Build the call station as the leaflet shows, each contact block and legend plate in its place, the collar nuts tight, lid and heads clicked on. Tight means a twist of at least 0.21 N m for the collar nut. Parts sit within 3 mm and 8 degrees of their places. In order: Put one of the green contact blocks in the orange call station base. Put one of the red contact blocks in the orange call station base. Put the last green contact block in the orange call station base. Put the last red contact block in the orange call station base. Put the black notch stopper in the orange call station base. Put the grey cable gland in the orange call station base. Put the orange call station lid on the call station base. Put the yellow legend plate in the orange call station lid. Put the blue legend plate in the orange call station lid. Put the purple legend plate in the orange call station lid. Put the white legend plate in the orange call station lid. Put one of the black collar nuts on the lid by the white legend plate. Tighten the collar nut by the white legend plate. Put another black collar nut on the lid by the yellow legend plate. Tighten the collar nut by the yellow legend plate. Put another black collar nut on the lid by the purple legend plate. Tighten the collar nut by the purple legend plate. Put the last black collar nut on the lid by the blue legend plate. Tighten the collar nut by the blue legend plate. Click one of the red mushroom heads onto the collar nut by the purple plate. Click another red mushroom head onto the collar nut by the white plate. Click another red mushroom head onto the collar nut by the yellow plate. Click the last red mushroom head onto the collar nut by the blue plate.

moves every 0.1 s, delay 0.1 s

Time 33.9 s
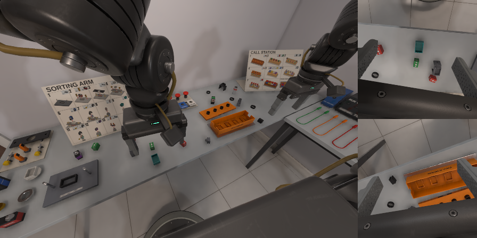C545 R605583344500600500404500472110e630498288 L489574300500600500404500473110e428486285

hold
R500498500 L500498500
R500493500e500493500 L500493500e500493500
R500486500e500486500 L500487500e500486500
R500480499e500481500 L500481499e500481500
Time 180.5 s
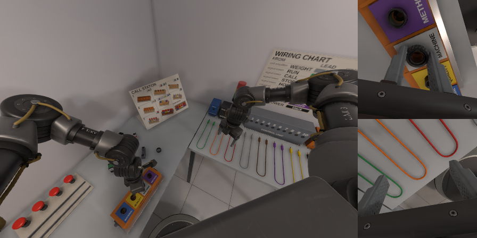C545 R571652359500600499551499414089e617552334 L457663301500600500525500403030e408558311

L498500500501558500500
L499500500501558500500
Re501500500 L499500500501559500500e498503499
L499500500501558500500
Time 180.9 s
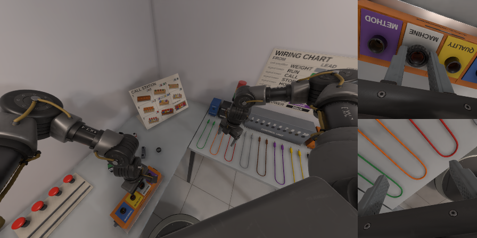C545 R571651359500600500551500414089e617552334 L457663301500600500454500411030e409555312

L499500500500543500500
L499500500500521500500
hold
hold
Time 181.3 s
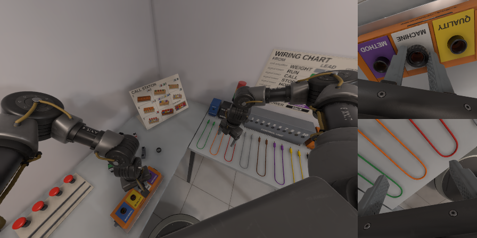C545 R571652359500600499551499414089e617553334 L457663301500600500411500454030e409556312

L499500500500500500500
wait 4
L500500500500500500510
hold
hold
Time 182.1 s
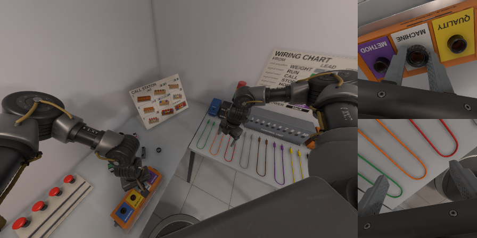C545 R571652359500600499551499414089e617553334 L457663301499600500411499454030e410556312

hold
L500500500
hold
L500500500501489500500
L499500500501467500500
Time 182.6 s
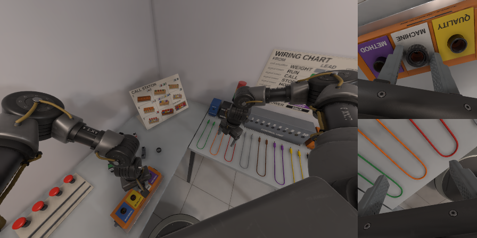C545 R571652359500600499551499414089e617553334 L457663301500600500411500454040e410556312

L499500499500450499500
L500500500500443499500
L500500500500442500500e497505499
L500500500500442500500
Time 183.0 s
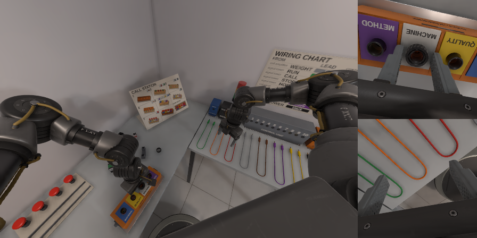C545 R571652359500600499551499414089e617553334 L457663301500600500454500411040e407559311

L500500500500442500500
L500500500500443500500e498504499
L500499500500442500500
L499500499500442500500
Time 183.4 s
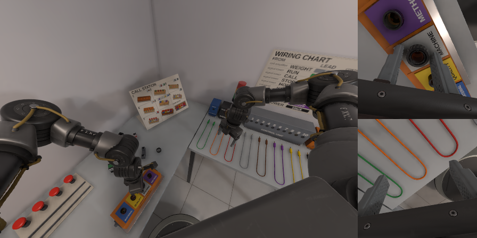C545 R571652359500600499551499414089e617553334 L457664301500600500534500406040e406561310

L500500499500443500500
L500500500500443500500
L500500501500443501500e499503500
L500500500500441500500
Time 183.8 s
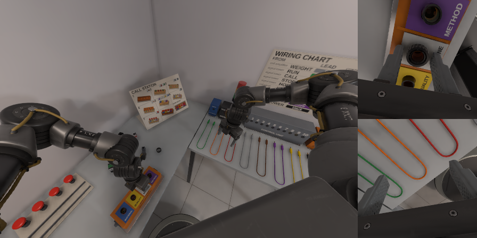C545 R571652359500600499551499414089e617553334 L457663301500600500588499452040e404564310

L500500500500442500500
L500500499500442500500
L500500500500442500500
L500500500500443501500e500503500
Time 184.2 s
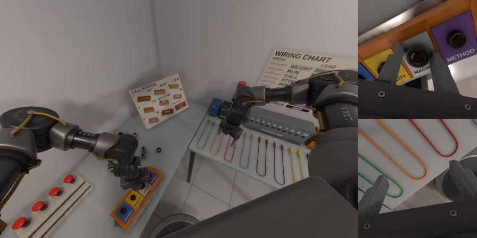C545 R571652359500600499551499414089e617553334 L457663301500600499590500543040e403566309

L500500500500442500500
L501500500500443500500
L500500499500443500500
L500500500500442500500e500504499
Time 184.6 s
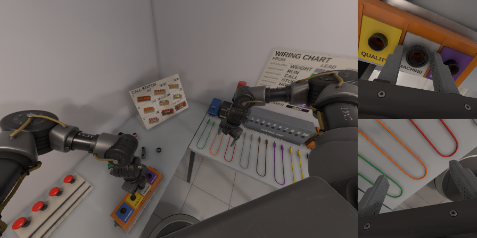C545 R571652359500600499551499414089e617553334 L457663301501600500539500592040e402569308

L500500500500442500500e503491503
L500500500500443500500
L500499500500453500500
L500500499500474500500
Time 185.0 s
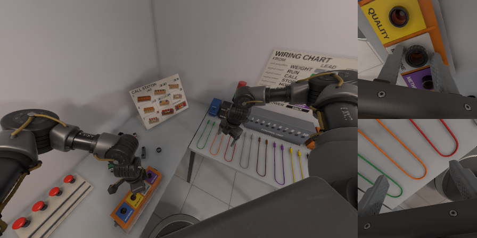C545 R571652359500600499551499414089e617553334 L457663301500600500450500587040e403568308

hold
L500500500500499500500
hold
hold
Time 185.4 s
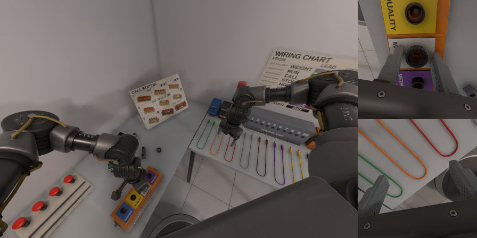C545 R571652359500600499551499414089e617553334 L457663301500600500431500573040e402569308

L500500500500500500460
hold
hold
hold
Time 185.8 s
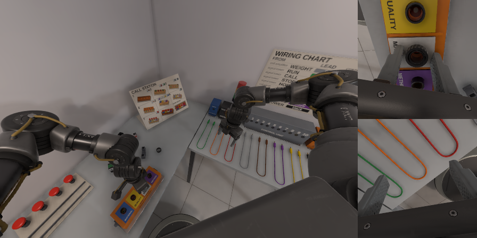C545 R571652359500600499551499414089e617553334 L457663301500600500431500573034e402569308

hold
hold
L499500500500511500500e503496501
L499500500500532500500
L499500500500550500500
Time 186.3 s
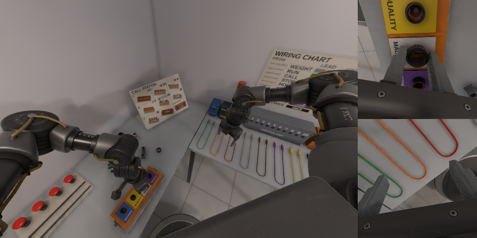C545 R571652359500600499551499414089e617553334 L457663301500600500435500576031e402568308

L499500500500557500500
L499500500500558500500e504493502
L499500500500557500500
L499500500500558500500
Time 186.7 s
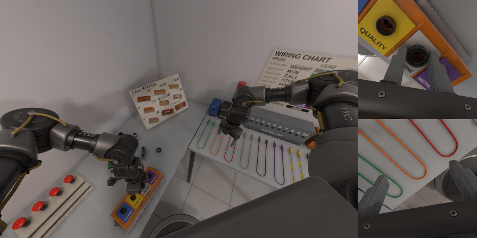C545 R571652359500600499551499414089e617553334 L457663301501600500505500600031e403566309

L499500500500559501500e506492503
L499500500500558501500
L499500500500557500500
L499500500500557500500
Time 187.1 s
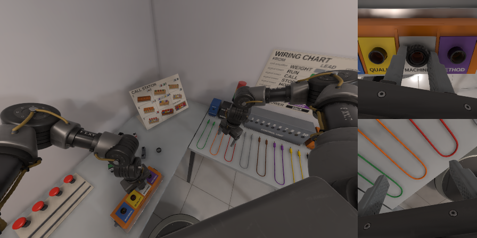C545 R571652359500600499551499414089e617553334 L457664301500600500571500570031e405563310

L499500500500558501500e505493503
L499500500500558501500
L499500500500558501500e507492503
L499500500500557501500
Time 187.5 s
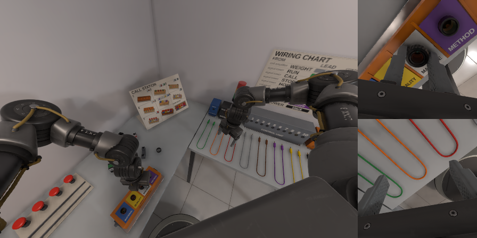C545 R571652359500600499551499414089e617553334 L457664301500600500600500495031e406561310

L499500500500558501500
L499500500500558501500e507492503
L499500500500559500500
L499500500500558500500
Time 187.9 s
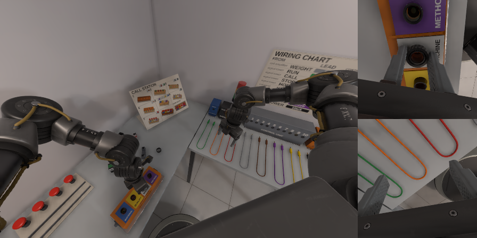C545 R571652359500600499551499414089e617553334 L457664301500600500564500423031e408559311

Re501500500 L499500500501558500500e506492502
L499500500501558500500e503495502
L499500500500557501500e498504500
L499500500500558501500
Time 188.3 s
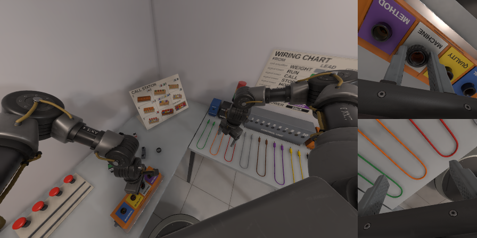C545 R571652359500600500551499414089e617553334 L457664301500600500477500403031e410556312

L499500500500558500500
L499500500500547500500
L499500500500526500500
hold
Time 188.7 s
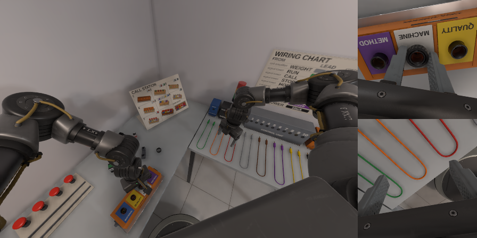C545 R571652359500600499551499414089e617553334 L457664301500600500415500447031e409557312

hold
hold
L499500500500499500510
L499500500500499500509
hold
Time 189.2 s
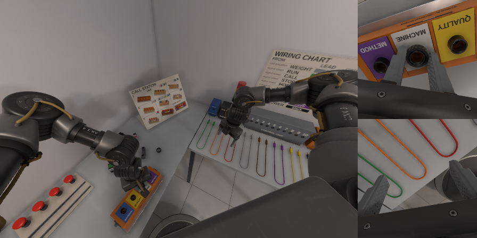C545 R571652359500600499551499414089e617553334 L457664301500600500411500454031e409557312

hold
L500500500500489500500
L500500500500468500500
L500500499500450500500e497505499
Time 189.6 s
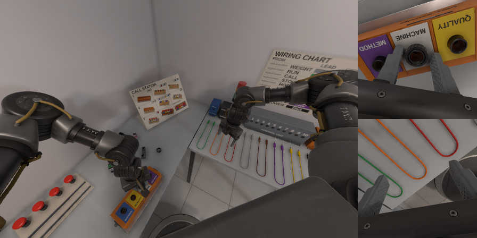C545 R571652359500600499551499414089e617553334 L457664301500600500414500449041e409557312

L500500500501443500500
L500499500501442500500
L500500500500443500500e497505499
L500500500500443500500
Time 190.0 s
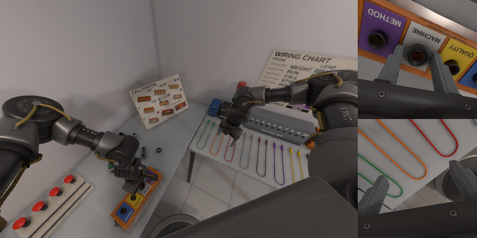C545 R571653359500600499551499414089e617553334 L457664301500600500473500404040e408559311

L500500500500443500500
L500500499500442500500
L500500500501442500500e497505499
L500500500500442500500
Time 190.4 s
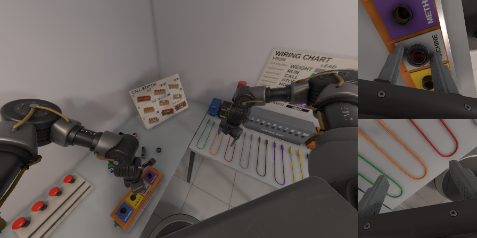C545 R571652359500600499551499414089e617553334 L457663301500600500544500410040e406561310

L501500500500442500500
L500500500500442500500
L499500500501443500500e498503499
L500500499500442500500
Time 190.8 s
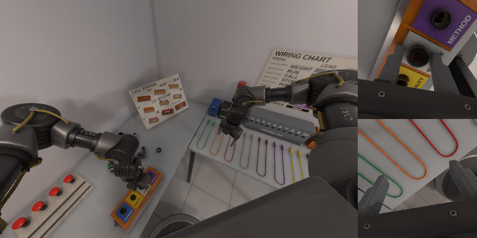C545 R571652359500600499551499414089e617553334 L457664301500600499598500482040e404564310

L500500499500443500500
L500500500500442500500
L500500500500443500500
L500500500500442500500
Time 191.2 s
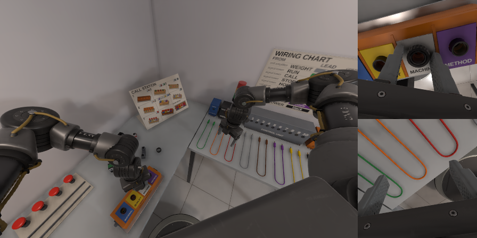C545 R571652359500600499551499414089e617553334 L457664301500600500580500560040e403566309

L500500500500443500500e499503499
L500500500500443500500
L500500500500442500500
L500500500500442500500e500501500
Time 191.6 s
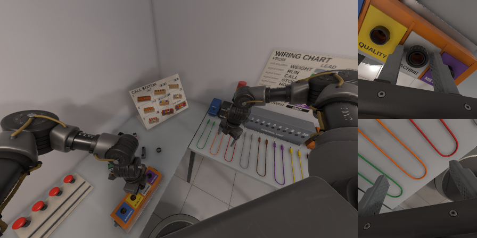C545 R571652359500600500551499414089e617553334 L457664301500600500510500600040e402569308

L500500500500442500500e503491503
L500499500500453500500
L500499499500474500500
hold
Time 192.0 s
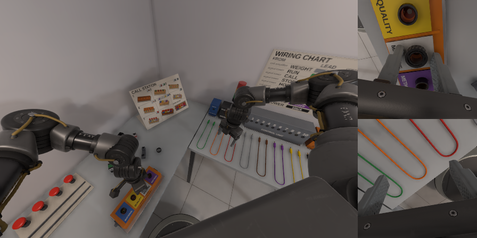C545 R571652359500600499551499414089e617553334 L457664301500600500437500578040e403568309

L500500500
hold
L500500500500500500460
hold
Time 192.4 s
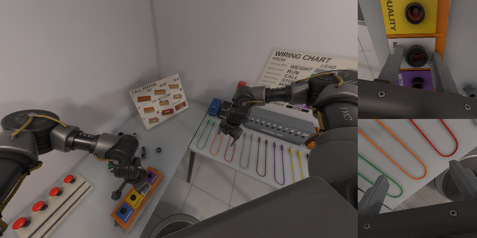C545 R571652359500600499551499414089e617553334 L457664301500600500431500573040e403568308

hold
hold
hold
hold
L500500500500510500500
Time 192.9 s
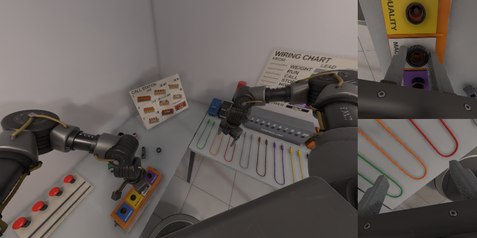C545 R571652359500600499551499414089e617553334 L457664301500600500431500573030e403568308

L500500500500530500500
L500500500500545500500
L500500500500551500500e504494502
L500500500500553500500
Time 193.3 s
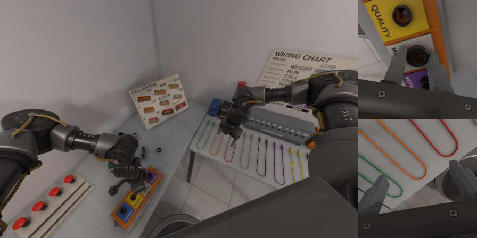C545 R571652359500600499551499414089e617553334 L457664301501600500462500592030e403568309

L500500500500553500500
L500500500500552500500e505494502
L500500500500553500500
L500500500500552500500
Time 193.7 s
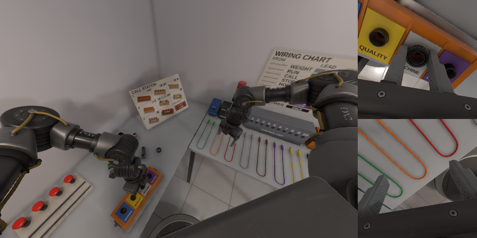C545 R571652359500600499551499414089e617553334 L457664301500600499536500593030e404565309

L499500499500553500500e504493502
L499500499500553500500
L499500499500553500500
L499500499500552500500
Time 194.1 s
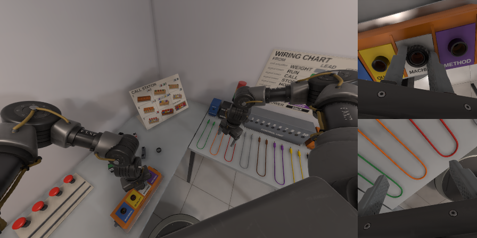C545 R571652359500600499551499414089e617553334 L457664301500600499590500543030e406562310

L499500499500552500500e505493502
L499500499500552500500
L499500499500553500500
L499500499500553500500
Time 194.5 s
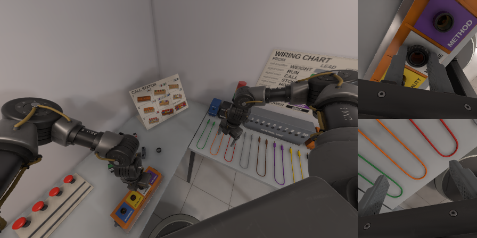C545 R571652359500600499551499414089e617553334 L457664301500600500596500471030e407560311

Re501500500 L499500499500553500500e506493502
L499500499500552500500
L498500500500553500500
L498500500501550500500
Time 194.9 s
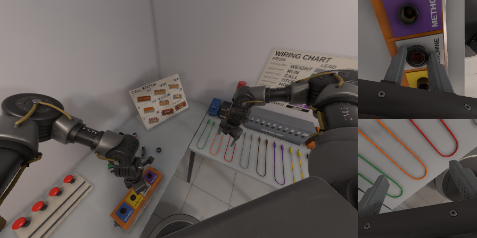C545 R571652359500600499551499414089e617553334 L457664301500600500549500413030e409557311

L498500500501544500500
Re500500501 L498500500501536500500e499502500
L498500500501527501500e496507499
L498500500500519501500
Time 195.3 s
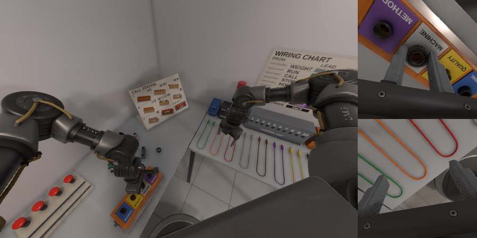C545 R571652359500600499551499414089e617553334 L457664301500600500488500401030e409557312

hold
hold
hold
L499500500500501500510
hold
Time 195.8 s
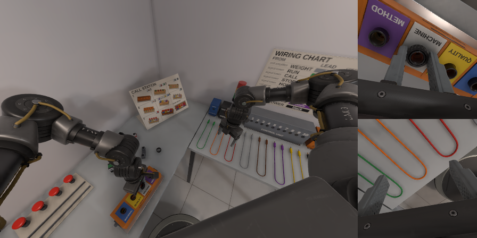C545 R571652359500600500551499414089e617552334 L457664301500600500473500404030e408558311

hold
hold
L499495500
L499484500
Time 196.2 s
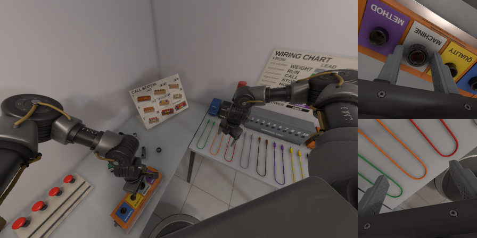C545 R571652359500600499551499414089e617552334 L457664301500600500472500404040e408558311

L494476505501496500500
L482476514500489500500
L469483522500482500500
L460493529500477500500
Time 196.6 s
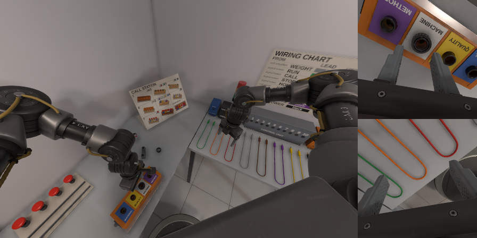C545 R571652359500600499551499414089e617552334 L453656303500600500479500402040e404551310

L456500531500474500500e464496482
L455502532500474500500e469496483
L456503532500474500500
L457503533500474500500
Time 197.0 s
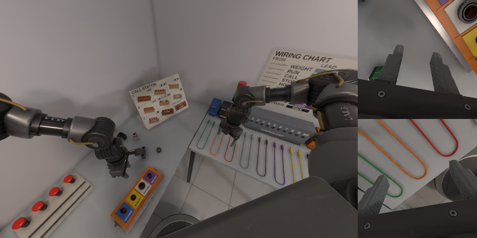C545 R571652359500600499551499414089e617553334 L436655316500600500514500401040e390548303

L456503533500474500500
L456502532501474500500
L456502532501474500500
L456502532501474500500
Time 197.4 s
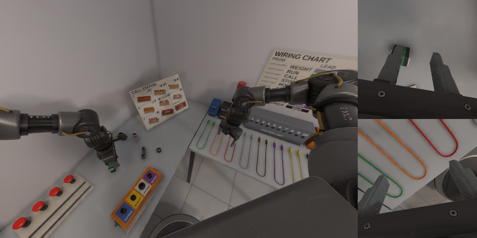C545 R571653359500600499551499414089e617553334 L418656330500600499549499413040e381550297

L457503532500475500500
L456504532500474501500
L457505532501475501500
L461509529501477501500
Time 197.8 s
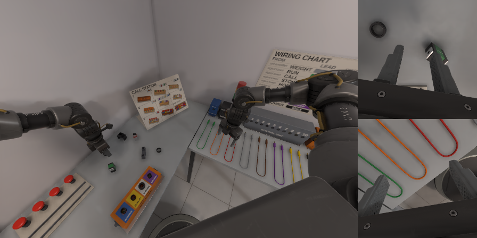C545 R571652359500600500551499414089e617553334 L400658344501600499578499438040e380554297

L468514524501481500500
L480518515500488500500
L490516507500494501500
L497508503
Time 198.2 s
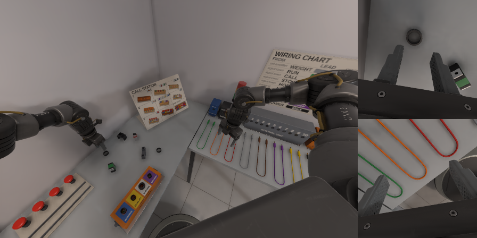C545 R571653359500600500551499414089e617553334 L387662353501600500592499460040e385562300

hold
hold
hold
L501510500500500500504
